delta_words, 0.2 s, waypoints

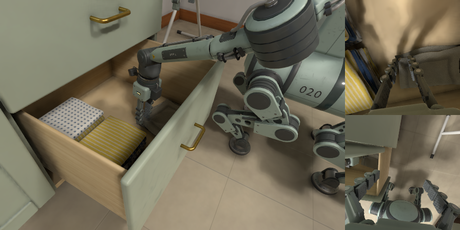R 61 200 785, 0 100 0, 47 0 88, 116. L -55 509 525, -9 99 4, 57 2 82, 28. Camera 545, 7 68 73, 100 -10 0

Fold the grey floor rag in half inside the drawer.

L right 4 up 14 near 1 tipaway 0
